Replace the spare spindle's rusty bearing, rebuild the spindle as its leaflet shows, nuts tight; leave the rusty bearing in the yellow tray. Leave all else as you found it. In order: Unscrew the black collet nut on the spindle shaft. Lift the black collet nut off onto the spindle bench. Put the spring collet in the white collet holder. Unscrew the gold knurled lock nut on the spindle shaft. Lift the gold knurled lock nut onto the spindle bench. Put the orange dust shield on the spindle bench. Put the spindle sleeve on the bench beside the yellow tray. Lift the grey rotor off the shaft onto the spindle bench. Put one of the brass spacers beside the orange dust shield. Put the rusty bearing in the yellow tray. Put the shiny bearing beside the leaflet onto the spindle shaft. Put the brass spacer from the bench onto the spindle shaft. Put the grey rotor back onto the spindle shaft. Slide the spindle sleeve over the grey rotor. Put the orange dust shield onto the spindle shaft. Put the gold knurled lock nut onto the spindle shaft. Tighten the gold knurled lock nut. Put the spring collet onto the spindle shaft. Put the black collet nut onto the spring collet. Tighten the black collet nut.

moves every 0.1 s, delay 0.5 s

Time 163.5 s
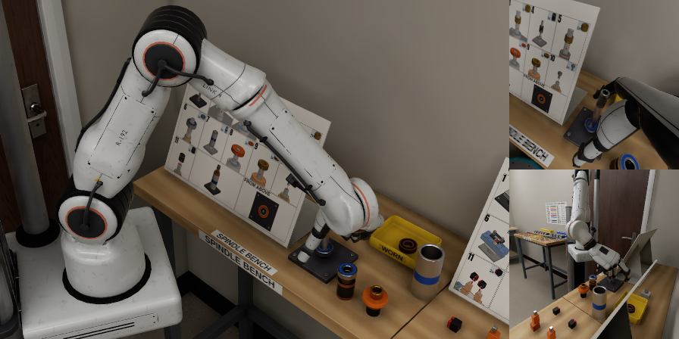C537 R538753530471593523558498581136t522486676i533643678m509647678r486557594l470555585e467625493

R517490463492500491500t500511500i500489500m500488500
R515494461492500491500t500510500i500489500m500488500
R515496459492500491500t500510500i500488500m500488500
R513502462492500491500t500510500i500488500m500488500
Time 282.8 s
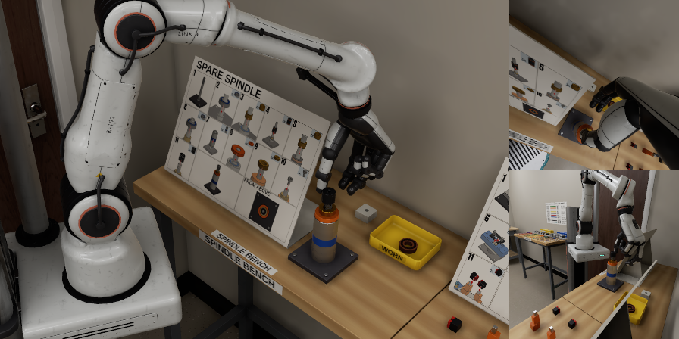C537 R544726541470591473568541560059t526529676i534610678m509610678r486557594l470555585e452619504

R506500495t491493500
R505500494t493492500
R504500494t496491501
R503500493t498490501
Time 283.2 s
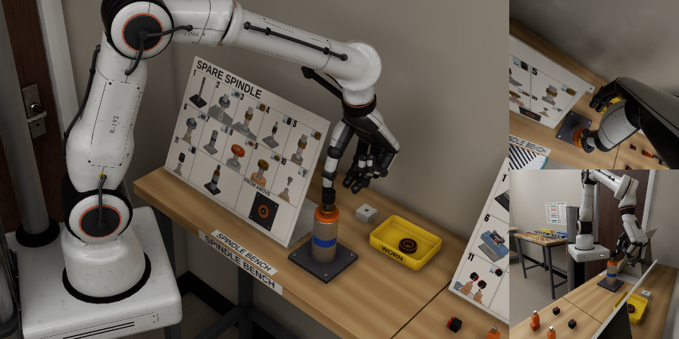C537 R546727542469591473569541560058t524531676i534610678m509610678r486557594l470555585e454620505

R502500492t499490501
R500500490t499489501
R499500490t499488501
R498501490t500487501
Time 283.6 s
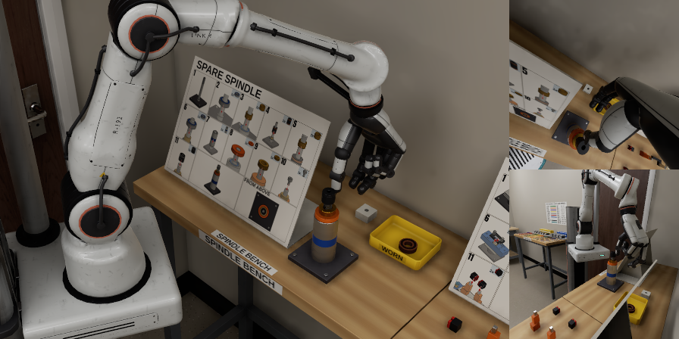C537 R550727541470591473568541561059t518529676i534610678m509610678r486557594l470555585e457621505

R496501491t502487501
R495500492t504490500
R494500493t506492500
R494500494t507495500
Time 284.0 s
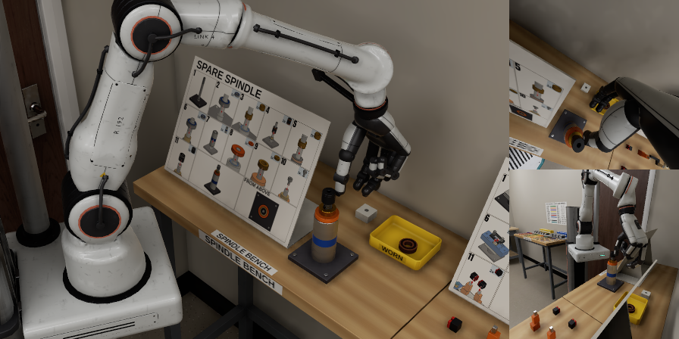C537 R551726538470591473568541561061t517527676i534610678m509610678r486557594l470555585e457621505

R493500495t507498501
R492500496t506500501
R492500497t506502501
R492499499t506503500
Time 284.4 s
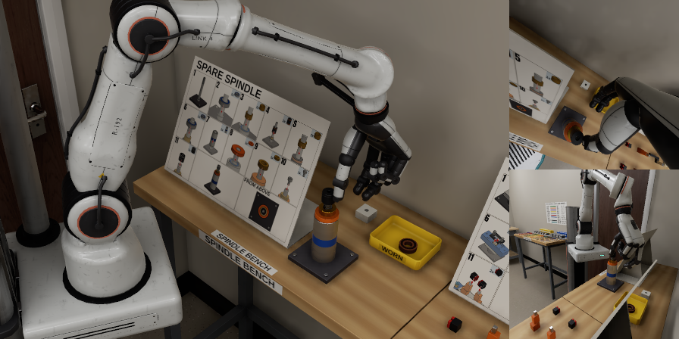C537 R551727535470591473568540561071t517518676i534610678m509610678r486557594l470555585e456621504

R491500500t506504500
R491500501t506505500
R491500502t506505500
R492500504t506506499
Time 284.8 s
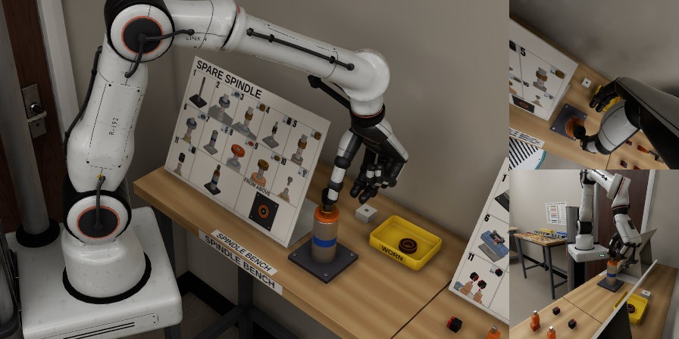C537 R548727533470592473568540561071t520517677i534610678m509610678r486557594l470555585e454620503

R493500505t505507499
R495499504t505508499
Rt504509500
Rt503510500
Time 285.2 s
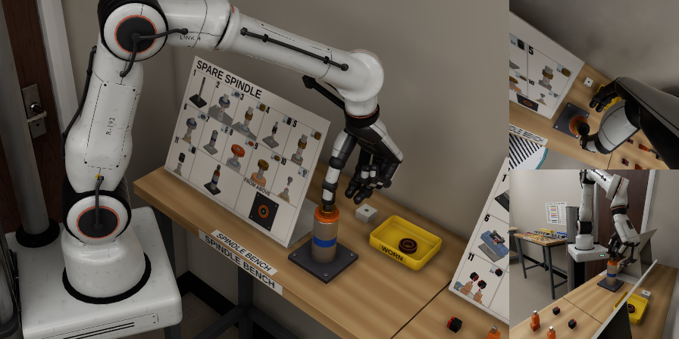C537 R546727533470591473568540561070t521518677i534610678m509610678r486557594l470555585e452619502

Rt502510500
Rt501511499
R499500503t500511499
R498500505t500512499
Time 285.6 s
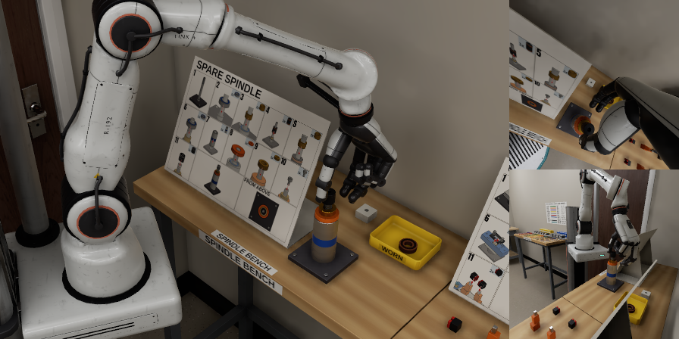C537 R543727534470591473568540561069t524519677i534610678m509610678r486557594l470555585e450619502

R498499507
R499500507t501513499
R501500508t500514499
R502500507t499514498
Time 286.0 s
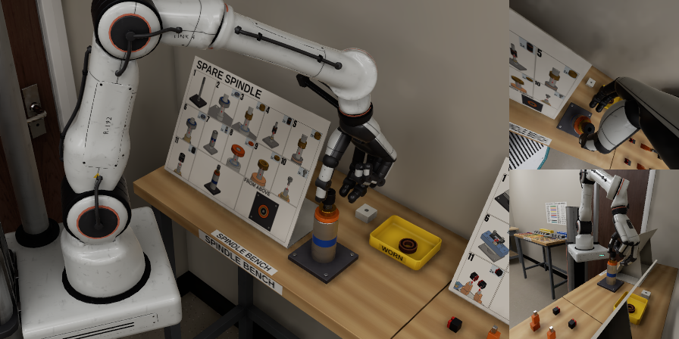C537 R543727534470591473568541561069t523520677i534610678m509610678r486557594l470555585e450619502

R503500506t498514498
R505500505t496512498
R506499504t495508499
R506499503t494504499
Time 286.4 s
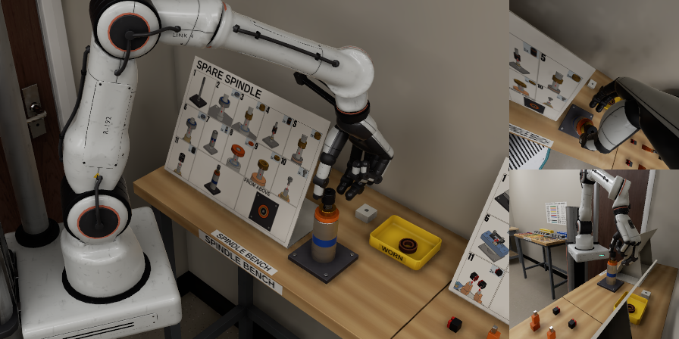C537 R542727537470591473568541561068t524521677i534610678m509610678r486557594l470555585e450619503

R506499502t493500500
R506500501t493497500
R506500499t493494501
R506500498t493493500
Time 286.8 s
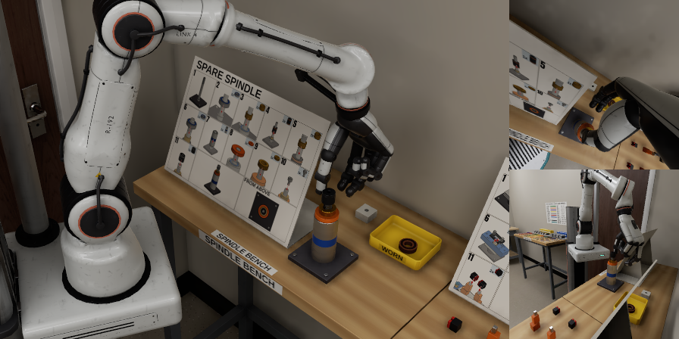C537 R543727540470591473568541560057t526531676i534610678m509610678r486557594l470555585e451619504

R507499497t492492500
R507499495t492491500
R505500494t492491501
R503500493t495490501
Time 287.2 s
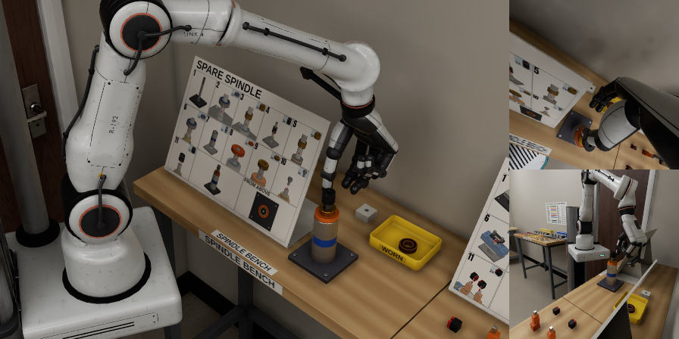C537 R546727542469591473569541560056t524532676i534610678m509610678r486557594l470555585e454620505

R503500492t496490501
R502500491t497489501
R501500491t498488501
R499501490t498487501
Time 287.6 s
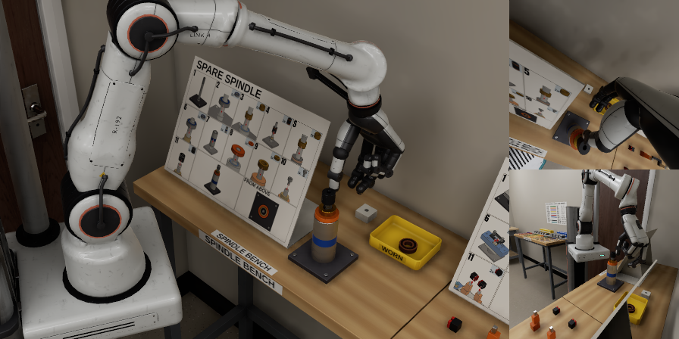C537 R549727541470591473569541560059t519529676i534610678m509610678r486557594l470555585e456620505

R497501490t500486500
R496501491t502487500
R496500493t505491500
R495500494t506494501
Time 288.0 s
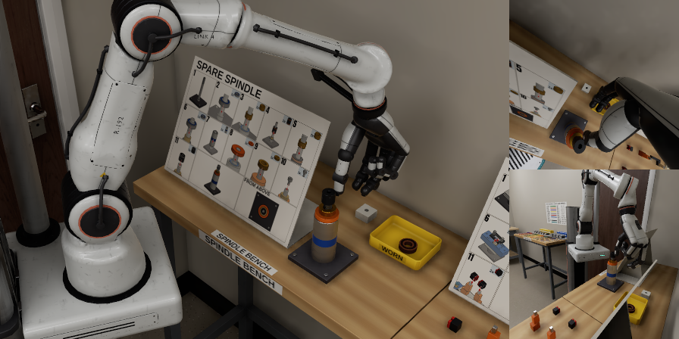C537 R551727540470591473568541561060t519529676i534610678m509610678r486557594l470555585e457621505

R494499494t507496501
R493499494t507498501
R492500495t507500500
R492500497t507502500
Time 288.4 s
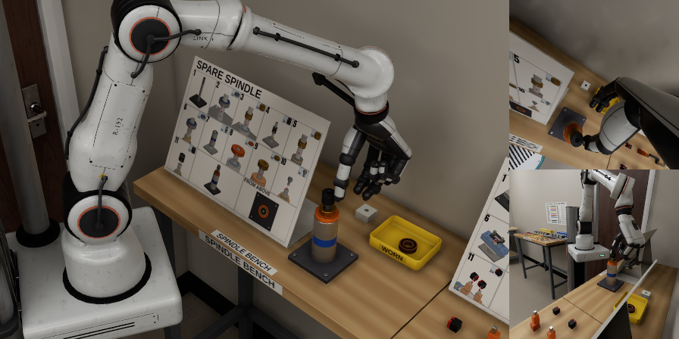C537 R551727536470591473568540561070t515518676i534610678m509610678r486557594l470555585e457621504

R492500499t506503500
R491500500t506504500
R491500501t506505500
R492500502t506506500
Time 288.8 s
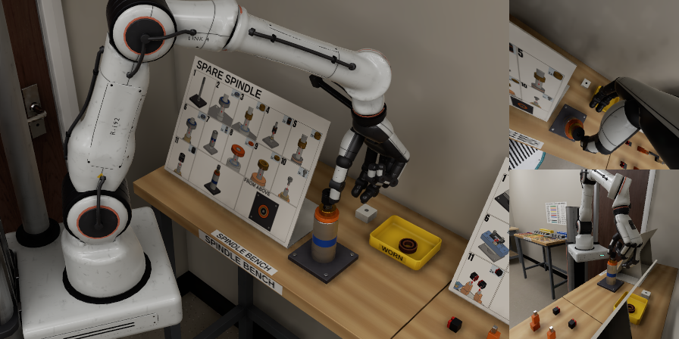C537 R549727533470592473568540561072t519517677i534610678m509610678r486557594l470555585e455620503

R492500503t506507500
R492500504t506508500
R494499506t506508500
R495499507t505509500
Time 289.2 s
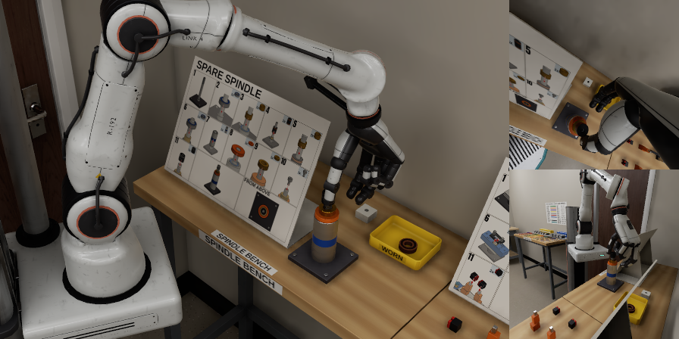C537 R547727533470591473568540561071t520518677i534610678m509610678r486557594l470555585e453620503

R497499507t503510499
R498500507t501511499
R499500507t500511499
R501499507t498511499
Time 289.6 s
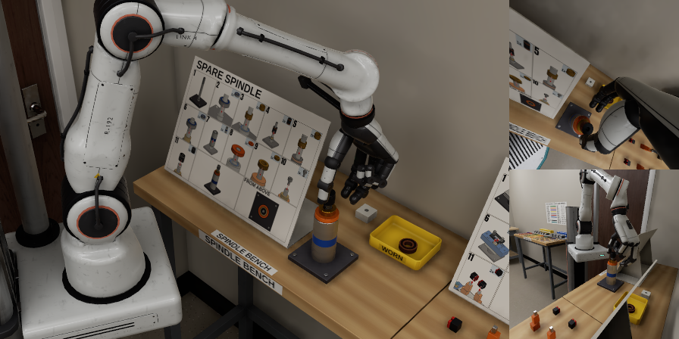C537 R544727534470591473568541561070t523518677i534610678m509610678r486557594l470555585e451619502

R502499506t497510499
R503500505t496509499
R504500504t495507499
R505499503t494505499
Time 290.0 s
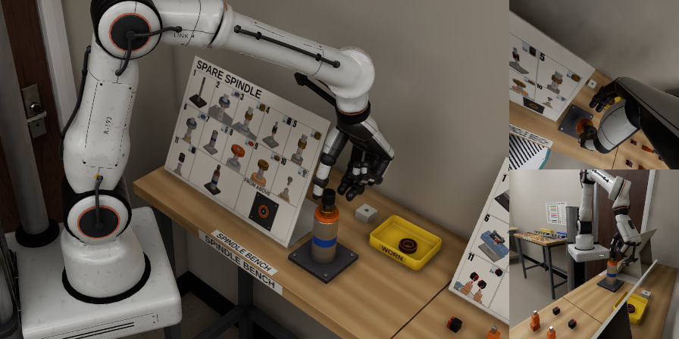C537 R542727537470591473568540561067t526521677i534610678m509610678r486557594l470555585e450619503

R506499502t493503499
R506500502t493501499
R507500500t492499500
R507500498t492497500
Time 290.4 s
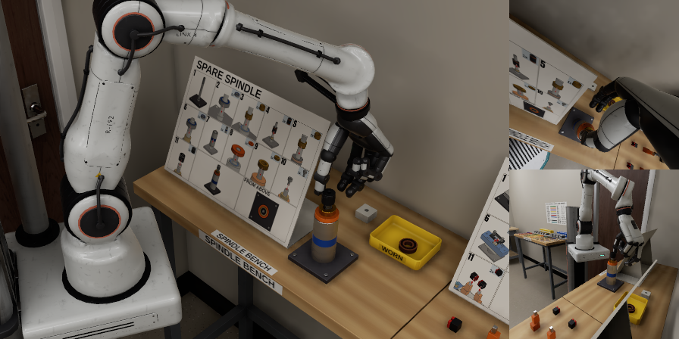C537 R543727540470591473568541561061t526527677i534610678m509610678r486557594l470555585e451619504

R507500497t492495500
R507500495t491494500
R506500494t492493500
R504500494t494491501
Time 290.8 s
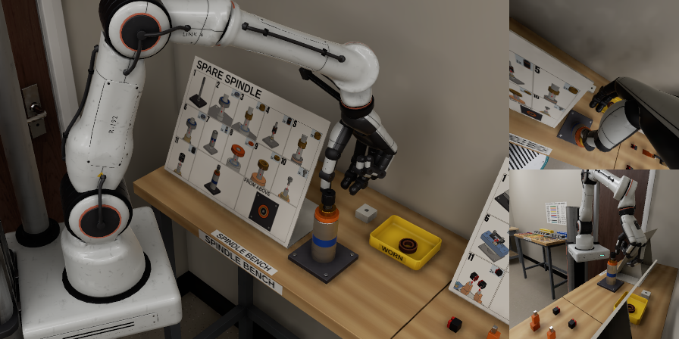C537 R545727542469591473569541560058t524530676i534610678m509610678r486557594l470555585e453620504

R503500493t496491501
R502499492t497490501
R501500491t498489501
R500501491t499488501
